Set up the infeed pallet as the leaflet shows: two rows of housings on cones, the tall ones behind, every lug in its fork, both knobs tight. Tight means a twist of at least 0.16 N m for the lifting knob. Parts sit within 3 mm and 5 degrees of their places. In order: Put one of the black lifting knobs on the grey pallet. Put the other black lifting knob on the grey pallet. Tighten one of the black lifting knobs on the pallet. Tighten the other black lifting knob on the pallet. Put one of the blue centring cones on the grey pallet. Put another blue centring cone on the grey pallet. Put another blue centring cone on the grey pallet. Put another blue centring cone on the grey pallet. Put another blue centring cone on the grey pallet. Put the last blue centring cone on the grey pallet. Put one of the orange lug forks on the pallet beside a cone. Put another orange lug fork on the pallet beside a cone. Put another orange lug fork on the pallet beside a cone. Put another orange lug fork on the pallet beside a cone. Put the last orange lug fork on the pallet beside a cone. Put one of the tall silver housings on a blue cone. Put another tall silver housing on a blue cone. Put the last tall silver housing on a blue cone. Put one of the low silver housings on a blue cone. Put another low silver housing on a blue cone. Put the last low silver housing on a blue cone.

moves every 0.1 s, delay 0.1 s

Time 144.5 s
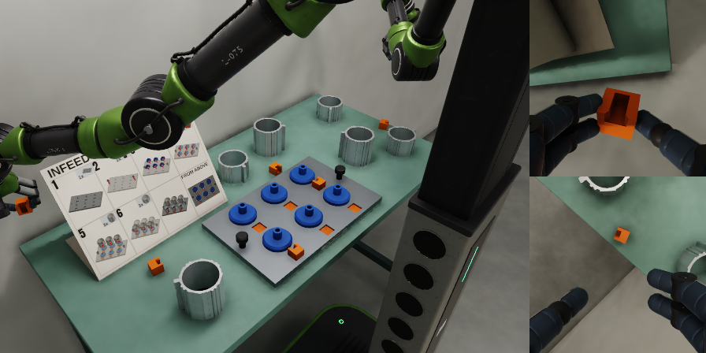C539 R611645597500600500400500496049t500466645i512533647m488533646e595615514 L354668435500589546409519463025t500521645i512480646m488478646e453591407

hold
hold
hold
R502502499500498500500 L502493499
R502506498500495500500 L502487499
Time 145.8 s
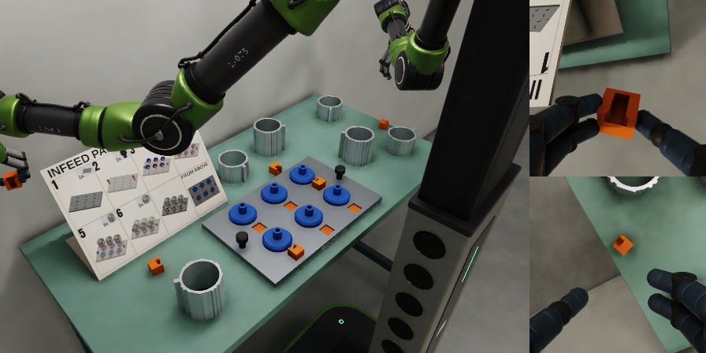C539 R610663596501600499408500460049t500466645i512533647m488533646e596617503 L355648435500589546410519462025t500521645i512480646m488478646e457594407

R498551495501472501500 L553474523492472485500
R499551495501472501500 L569485528489463482500
R499551496501472501500 L580493531487458480500
R500550496501473500500 L584496530487456482500
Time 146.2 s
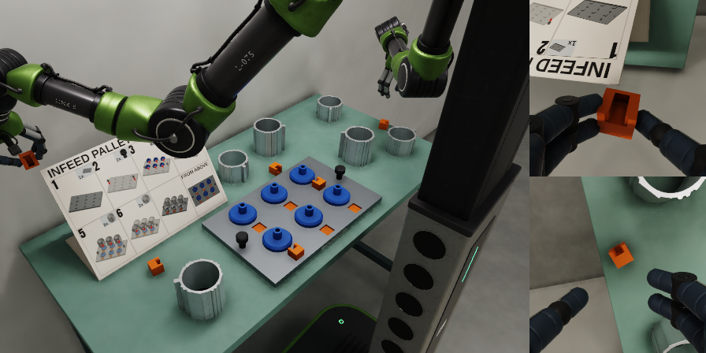C539 R609679594500600499424500434049t500466645i512533647m488533646e596619497 L368638441501592539425527439025t500521645i512480646m488478646e464599413

R500546497501475500500 L583498527490460492500
R500541497501477500500 L581499523494467504500
R500531497501482500500 L582501520499473515500
R500522497501487500500 L586501518505476522500
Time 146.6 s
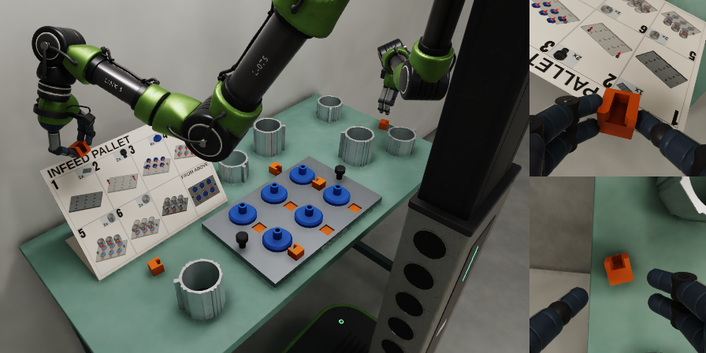C539 R609694594501600500446500416049t500466645i512533647m488533646e596619495 L393637450496596529462525411025t500521645i512480646m488478646e478608419

L590501516513476523500
L592500513520473522500
L591500509530468515500
R500500499 L587500506538463506500
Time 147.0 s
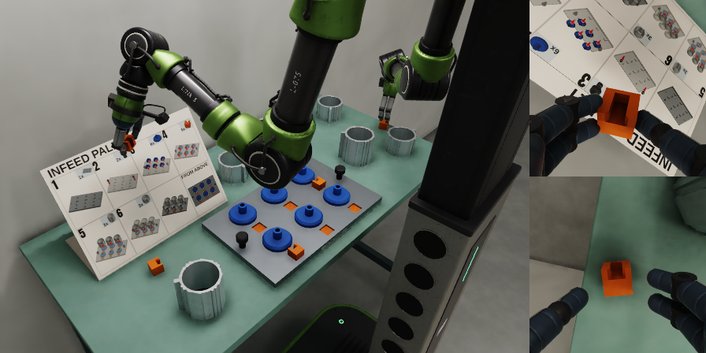C539 R609700593501600500456500410049t500466645i512533647m488533646e597619494 L420637457465588532481527406025t500521645i512480646m488478646e508618410

L577501503543459494500
L566502501545456483500
L555503500543455473500
L548504500541455466500
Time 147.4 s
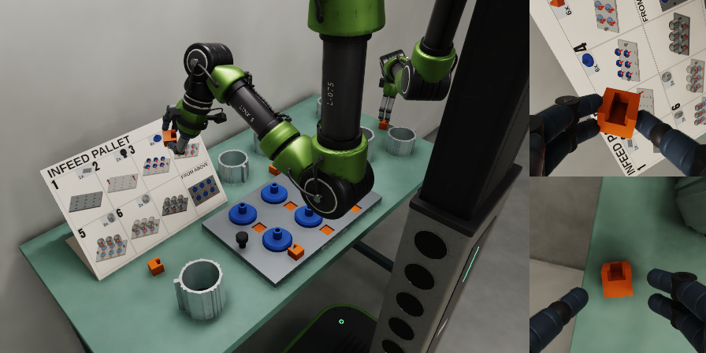C539 R609700593500600500456501410049t500466645i512533647m488533646e597619495 L445637459446570547518564425025t500521645i512480646m488478646e530619392

L543505500537456461500
L541507500534456457500
L542511499529456454500
L544516499523456451500
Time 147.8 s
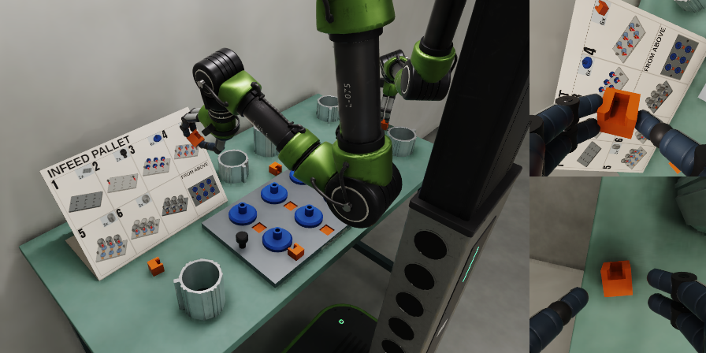C539 R609700593501600500456501410049t500466645i512533647m488533646e597619495 L459639459449570550569568477025t500521645i512480646m488478646e540617386

L549527499510458449500
L553539499496461448500
L553553499480468452500
L549565500468474458500
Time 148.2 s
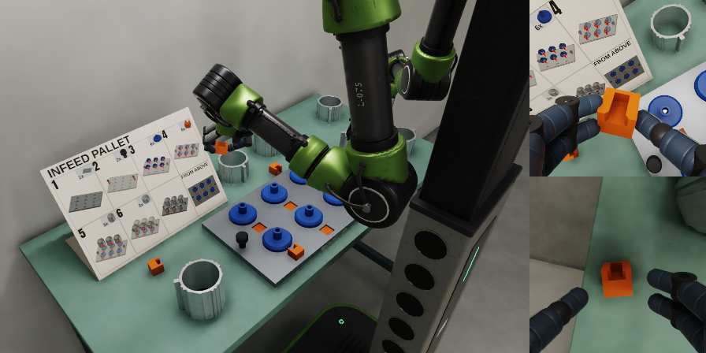C539 R609700593500600500456501410049t500466645i512533647m488533646e597619495 L474646459467585542594524525025t500521645i512480646m488478646e545615385

L540572500460480466500
L531575501456484473500
L522572501457487480500
L515568501460488485500
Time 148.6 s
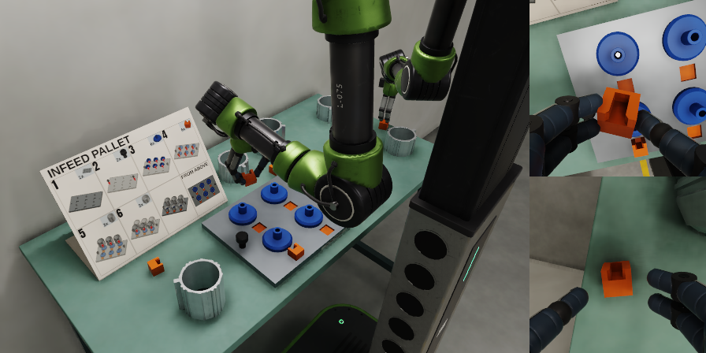C539 R609700593501600500456501410049t500466645i512533647m488533646e597619495 L488669458500600501589500546025t500521645i512480646m488478646e533618389

L510565500468484492500
L507561500475479499500
L505551499483479504500
L503537498490483505500
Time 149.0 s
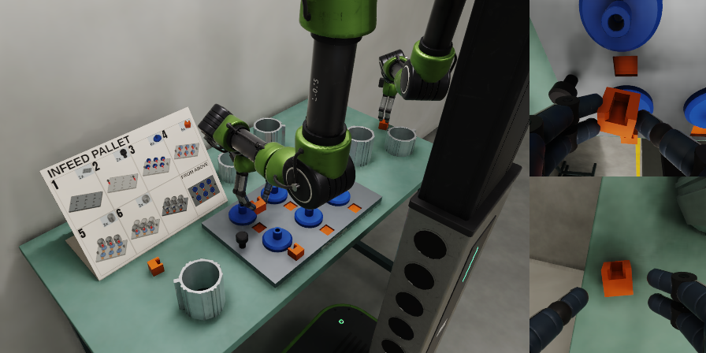C539 R609700593501600500456501410049t500466645i512533647m488533646e597619494 L492690458516592463581509558025t500521645i512480646m488478646e521620401

L502522498495490504500
hold
hold
hold
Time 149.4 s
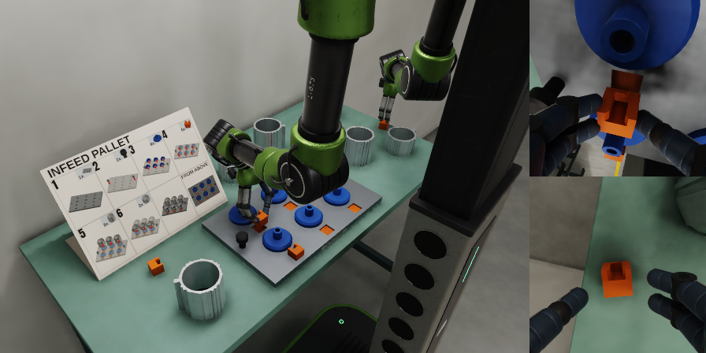C539 R609700593501600500456501410049t500466645i512533647m488533646e597619494 L493699458518589457571519568025t500521645i512480646m488478646e519620403

hold
hold
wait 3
R500498498 L499500498
hold
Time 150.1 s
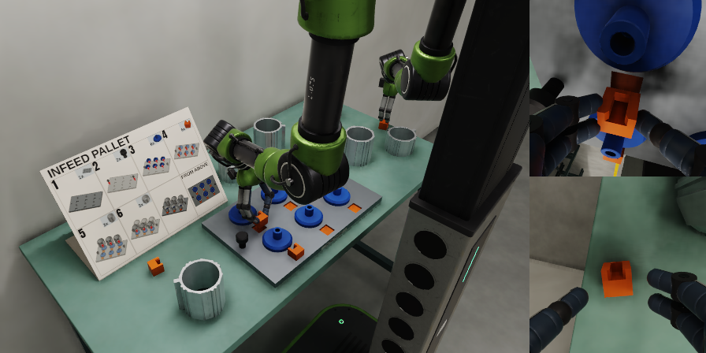C539 R609700593501600500456501410049t500466645i512533647m488533646e597619494 L493700458517589457570519568025t500521645i512480646m488478646e519620403

hold
R500499499 L500499499
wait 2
R499504500499500501500 L500503500499500498500
R498510500 L499508501499500496500t500487496m500513496
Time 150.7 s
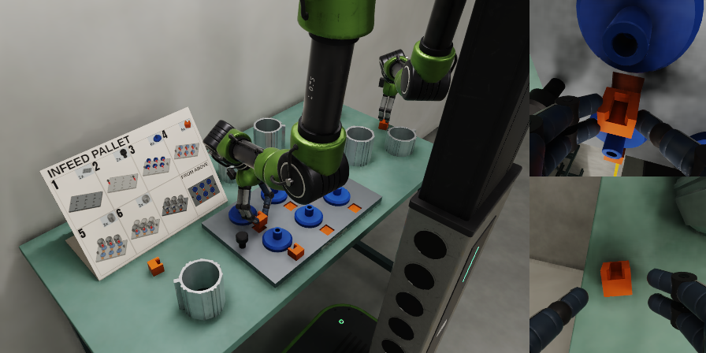C539 R609700593501600500456501410049t500466645i512533647m488533646e597619494 L493700458517589457570519568025t500521645i512480646m488478646e519620403

R498517500 L498512501
R498521500 L498515501
R499520500 L499514500
R500516499 L500511499
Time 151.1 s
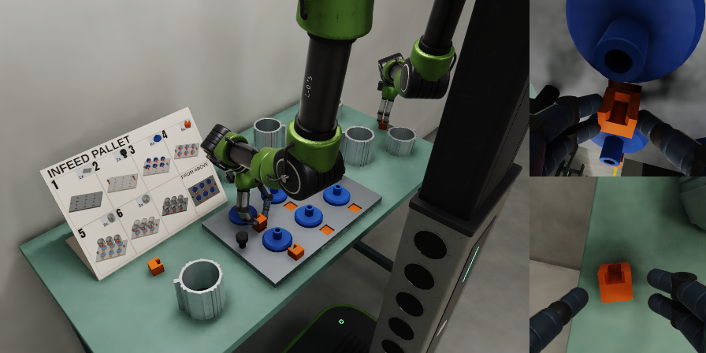C539 R608704593500600499456499410049t500466645i512533647m488533646e597619497 L492703458520588456571517568025t500521645i512480646m488479646e517620406

R500510498 L501507499
hold
hold
hold
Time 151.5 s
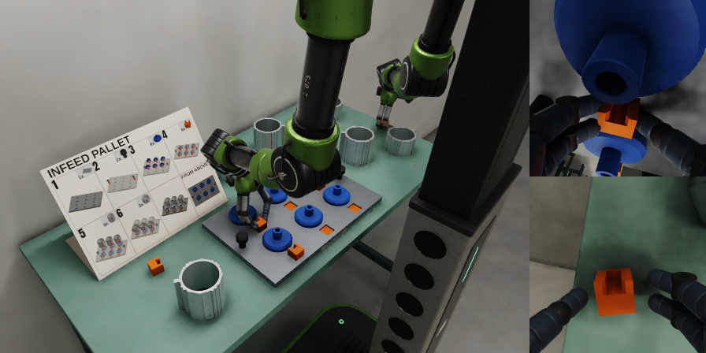C539 R608709593500600499456499410049t500466645i512533647m488533646e597618499 L492706458521588456571517568025t500521645i512480646m488479646e516620407

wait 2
R500500499t500504500i500496500m500496500 L500500499t500489497i500509497m500510497
Rt500511500i500488500m500488500 Lt500496499i500503499m500503499
R501500499t500511500i500488500 L500499499t500501500i500499500m500499500
Rt500511500i500488500m500488500 Lt500502500i500498500m500498500
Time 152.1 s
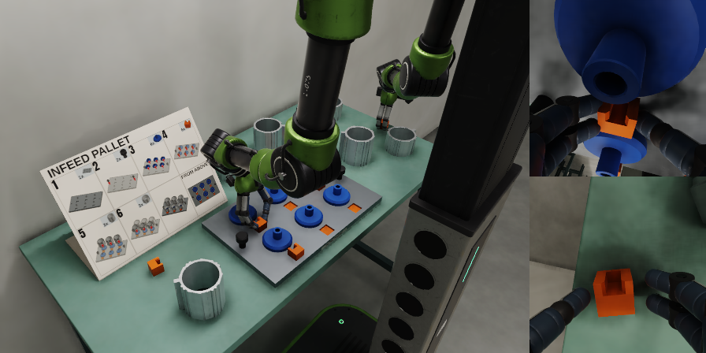C539 R608709593500600499456499410041t500470645i512529647m488529646e597618499 L492706458521588456571517568026t500522645i512479646m488478646e516620407

Rt500501500i500498500m500499500 L500498499t500503500i500497500m500497500
R500499499t500506498i500495498m500496498 L501495499t500504500i500496500m500496500
R500495499t500512496i500491497m500492497 L501489499t500510500i500490500m500491500
R500489499500501500500t500516494i500488496m500489496 L499483498500501500500
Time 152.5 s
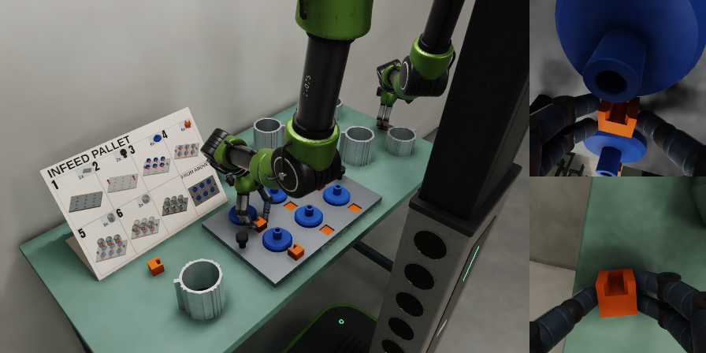C539 R608709593500600499456499410027t500477645i512521647m488522646e597618499 L492705458521588456571517568032t500525645i512476646m488475646e516620407

R498474498500509500500t500514495 L490478496503507498500
R494459496500518500500t500514495i500487496m500488497 L479476493507514495500
R481445491500530500500 L465480490513521495500
R466439485500540500500 L455485487517526497500
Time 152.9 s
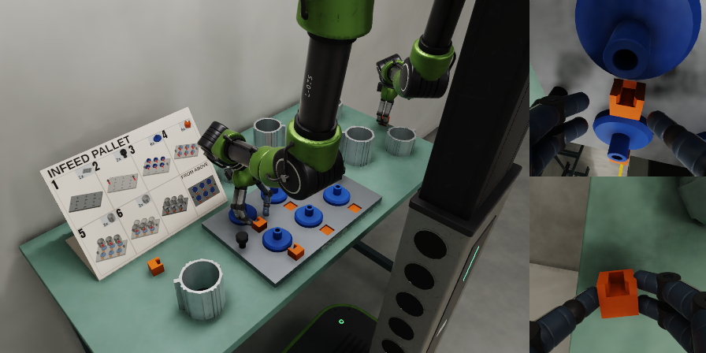C539 R607703593500600499449499414025t500479644i512521646m488521646e596619496 L490699458519588458575514564049t500533645i512468647m488468646e517620406

R450441478500544499500 L449490485520527503500
R439449471500545499500 L448494483522527510500
R432460465500545499500 L448496482522528515500
R429468460500544500500 L450498481519531517500
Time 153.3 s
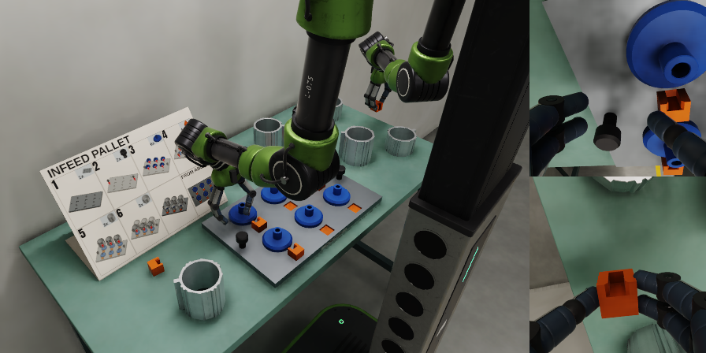C539 R594685588500600500418499443024t500479644i512521646m488521646e594619493 L475696454509596473590504543049t500534645i512467647m488467646e516620406

R428476454503542503500 L452498481515534517500
R430483448508539508500 L453499480510537517500
R435490440514538516500 L455501479506539514500
R442495434518539524500 L457502478502541512500
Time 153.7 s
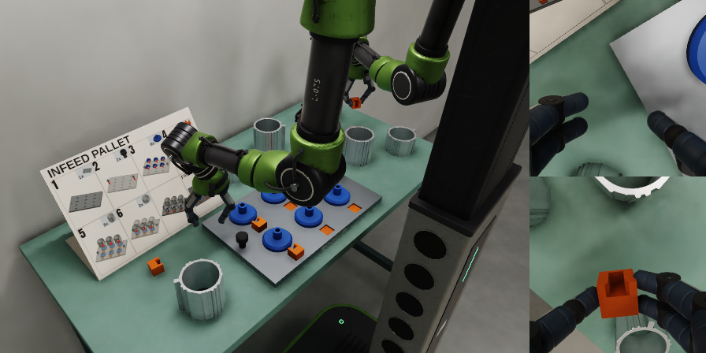C539 R572677575498600505401498486024t500479644i512521646m488521646e592619491 L458695449485599493598515511049t500534645i512467647m488467646e518620403

R454497430515544530500 L459502476499542509500
R465498429509550533500 L461503474496542505500
R477499430500556532500 L462504471494542501500
R485500432492559530500 L463505469492540496500
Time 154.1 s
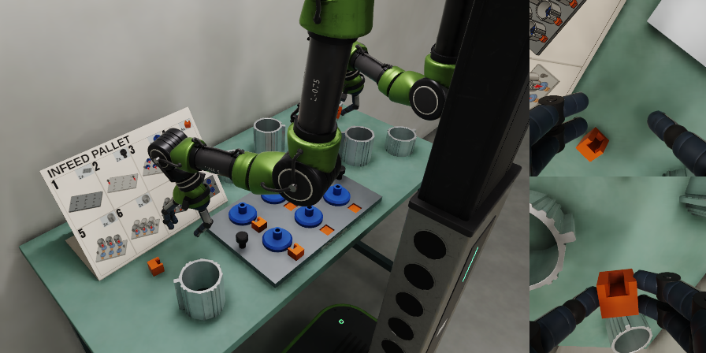C539 R554675555478593528409470528024t500479644i512521646m488521646e602619474 L444696442474596504591526468049t500534645i512467647m488467646e516620403

R492500432484561525500 L466506468490536490500
R498500429478560520500 L470507468490531485500
R503501424472558512500 L475507469491524483500
R508502419468554505500 L481506472492519484500
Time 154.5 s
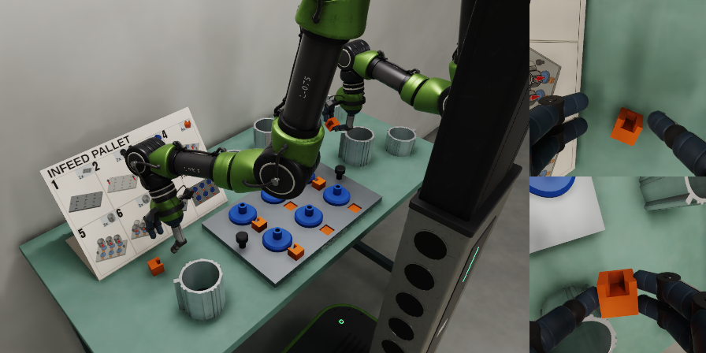C539 R550675534473589535456456578024t500479644i512521646m488521646e613616462 L433698432484599505572515433049t500534645i512467647m488467646e506618408

R512505416467546495500 L487504477495514489500
R516509415468538488500 L493503483497510493500
R518516416473534487500 L497502490
R520524419481534490500
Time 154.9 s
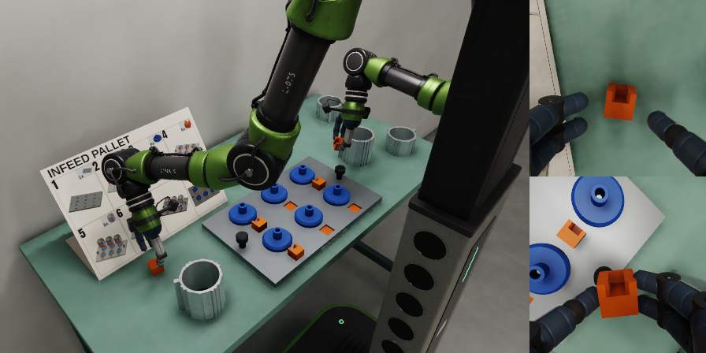C539 R553677508488598516505485599024t500479644i512521646m488521646e622613456 L428700424499600500560501420049t500534645i512467647m488467646e495616410

R520533427488536494500
R520540438493538498500
R517544454497537500500
R513544469498534501500
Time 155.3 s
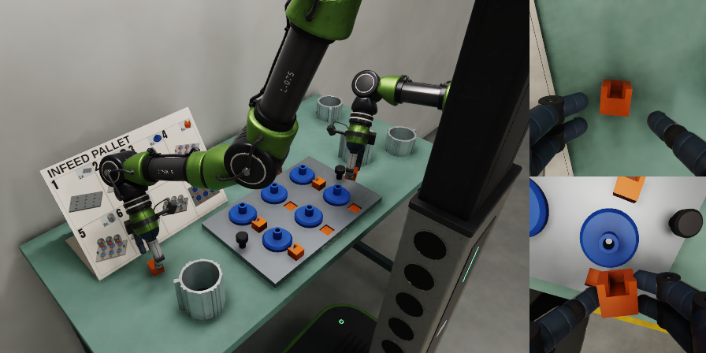C539 R559686485500600502540498591024t500479644i512521646m488521646e637607457 L428701423500600500558499419049t500534645i512467647m488467646e494615410

R509538482499527501500
R505529491499520501500
R503518496500512501500
hold
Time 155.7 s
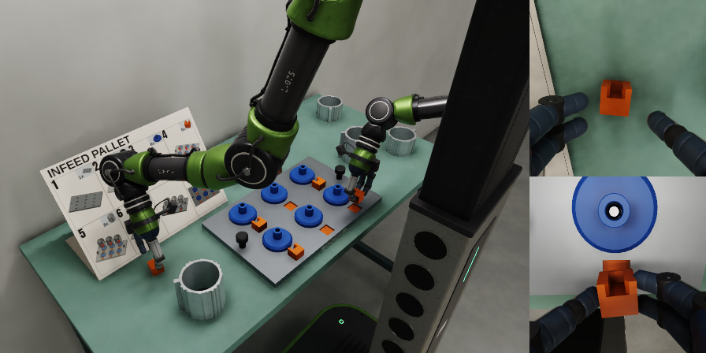C539 R562698477501600500567500574024t500479644i512521646m488521646e646604464 L428700423500600500558500419049t500534645i512467647m488467646e494615410

R501503498
hold
hold
hold
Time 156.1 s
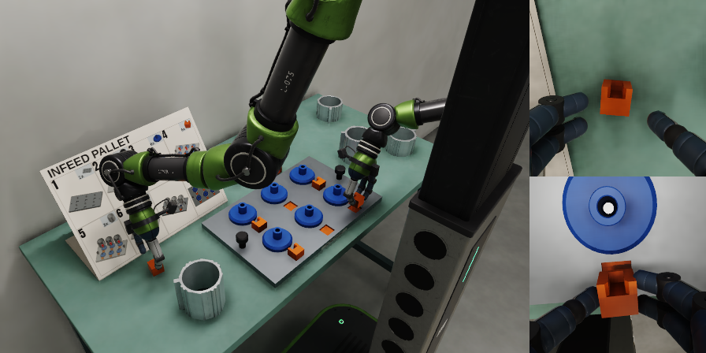C539 R562700477500600500571500571024t500479644i512521646m488521646e647603465 L428701423500600500558500419049t500534645i512467647m488467646e494615410

hold
Rm500487496
R501500500
L501499501
R501501500
hold
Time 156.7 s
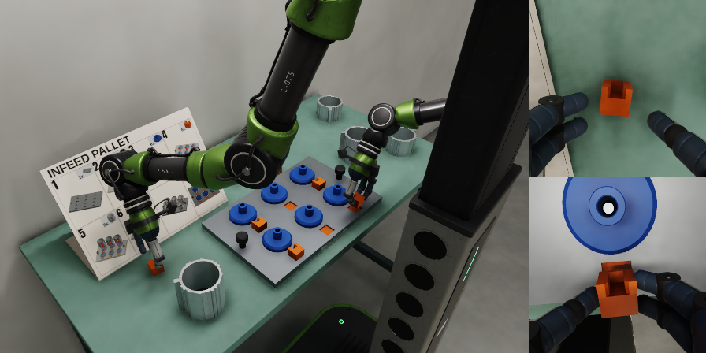C539 R562700477500600500571500571024t500479644i512521646m488521646e647603465 L428701423500600500558499419049t500534645i512467647m488467646e494615410

R500500500
hold
hold
R500503501500502500500 L500504500
R500507501500503500500 L500510500501501500500
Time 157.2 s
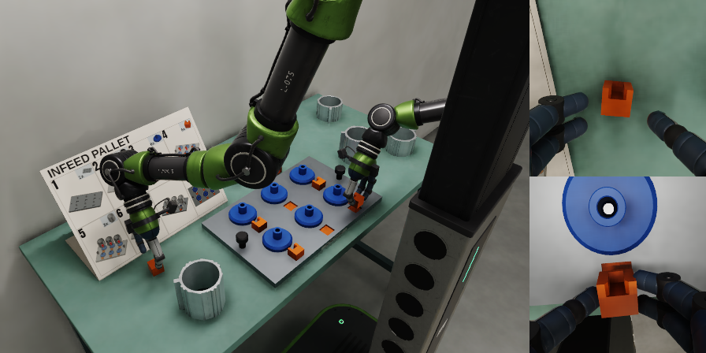C539 R562700477500600500571500570024t500479644i512521646m488521646e646603465 L428701424500600500558500419049t500534645i512467647m488467646e494615411

R500511501 L500516500
R500514500 L501520499
R501513500 L501519499
R501511500 L501515499
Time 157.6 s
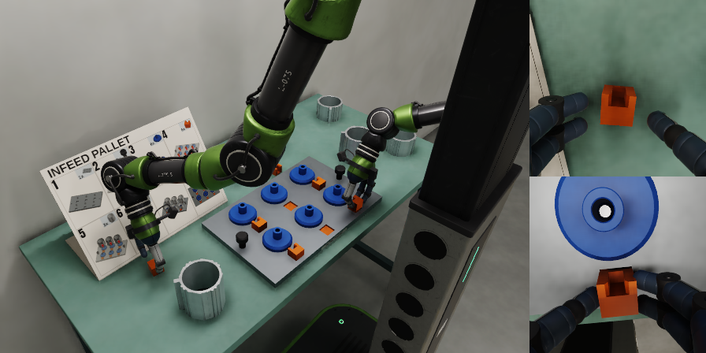C539 R562704477500600500573500569024t500479644i512521646m488521646e645604465 L428706424500600500557500418049t500534645i512467647m488467646e492615411

L501509500
hold
hold
hold
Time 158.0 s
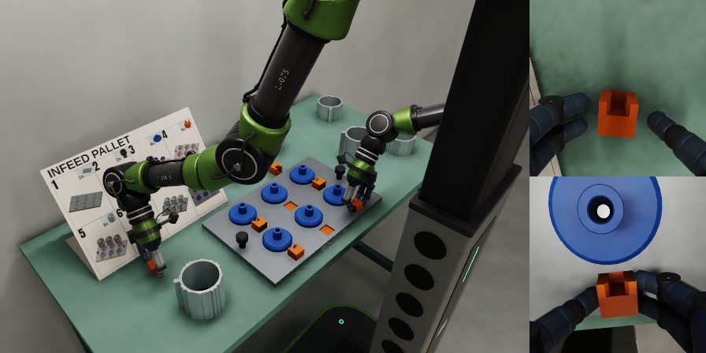C539 R562706477500600500573500569024t500479644i512521646m488521646e644605465 L428709424500600500558500418049t500534645i512467647m488467646e490614412

hold
Rt500507498i500494498m500493498 L500500500t500492500i500508500m500508500
R501500500t500501500i500500501m500500501 L500501500t500488500i500512500m500511500
Rt500499500i500502500m500502500 Lt500489500i500512500m500512500
R501499500t500498500i500503500m500503500 Lt500489500i500511500m500511500
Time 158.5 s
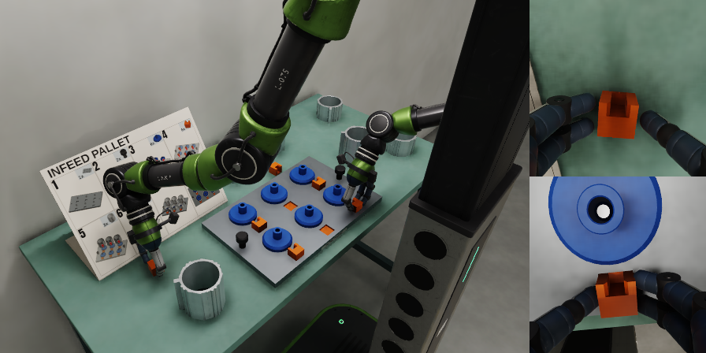C539 R562706477500600500573500569027t500478645i512521647m488522647e644605465 L428709424500600500557500418033t500525645i512475647m488475646e490614412

R501498499t500497500i500504500m500504500 Lt500498500i500502500m500502500
R501494499t500492500i500508500m500508500 L501499499t500493497i500505498m500504498
R501487500t500483500i500516500m500516500 L501495499t500487494i500510496m500509496
R501479500500498500500t500477501i500522500m500522500 L501489499500499501500t500485494i500512496m500511496
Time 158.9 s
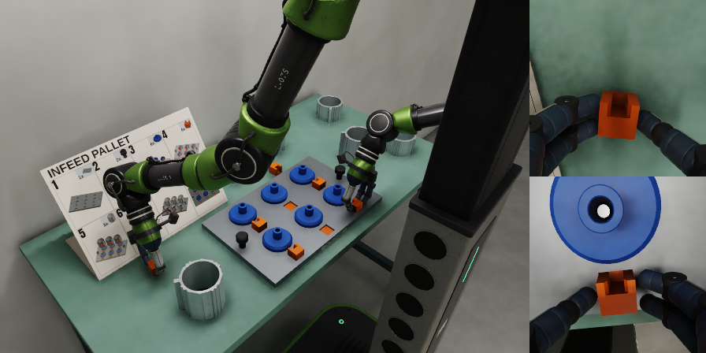C539 R562705477500600500573500569038t500472645i512527647m488528647e644605465 L428709424500600500557500418026t500522645i512479647m488478646e490614412

R501473503500487500500t500473501i500526500m500526500 L502479500501497502500t500485495i500513496m500512497
R502471506500475500500t500473500i500528500m500528500 L504471500502495504500
R503472512500465500500 L507466501504494509500
R504474518500459500500i500511499m500511499 L511465501507494514500m500512496
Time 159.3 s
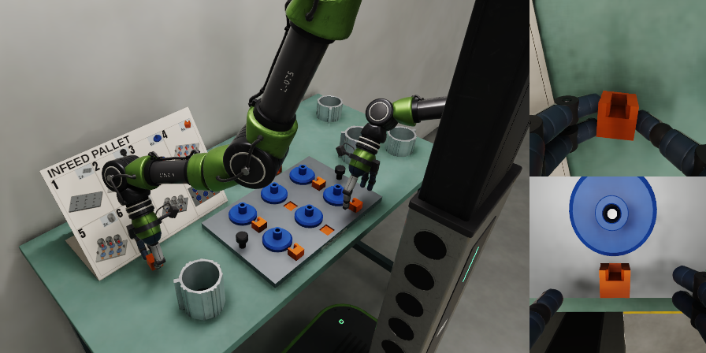C539 R562697478500600500561500579101t500440646i512558648m488558648e645604462 L428703424497600501560503420025t500521644i512479646m488479646e494615410

R506478525500455500500 L520464503509491518500
R507480531501452500500 L530462506511488519500
R509483536506451502500 L547463511514481518500
R510485539511451506500 L561466515516474515500
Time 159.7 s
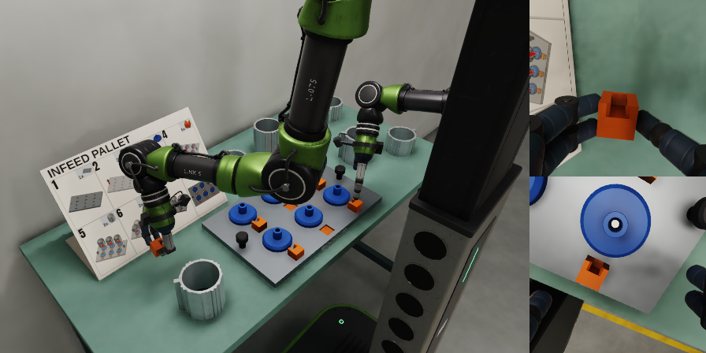C539 R563690486498600501517499599113t500434645i512565647m488565647e635607455 L434692425479597510566522428025t500521644i512479646m488479646e511619404

R510488539516451508500 L574474519517466508500
R511490537520450509500 L581482521517461500500
R510492535521449506500 L584490523516458492500
R509494534520448503500 L585495523514458485500
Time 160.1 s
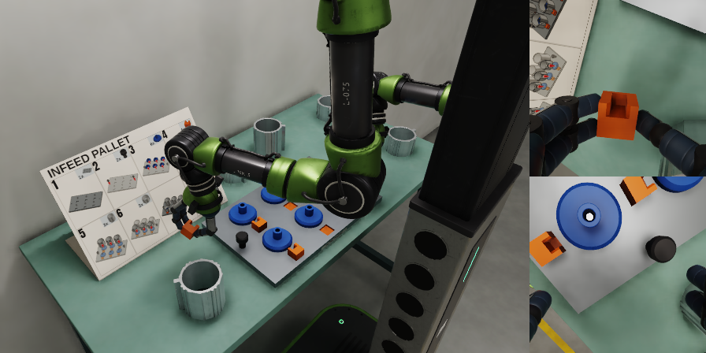C539 R566686499485598514465481592113t500434645i512565647m488565647e630608451 L456684432465592516583538460025t500521644i512479646m488479646e535619394

R507495534517447498500 L585498524509461479500
R506496534514447493500 L585499525504465475500
R506496535510447488500 L585500526496471473500
R506497536507447484500 L585501526491476473500
